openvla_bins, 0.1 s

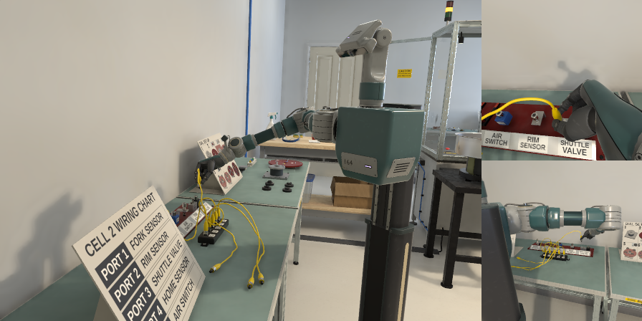R -171 86 1634, -29 83 -47, -92 -10 38, 2, tips 16 35 124, 16 59 126, 7 45 63, -10 43 56, -22 42 51. Base. Camera 535, 3 -98 -18

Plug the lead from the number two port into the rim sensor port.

122 135 125 123 132 131 0 128 131 126 128 126 126 128 128 128 128 128 128 128 128 128 128 128 128
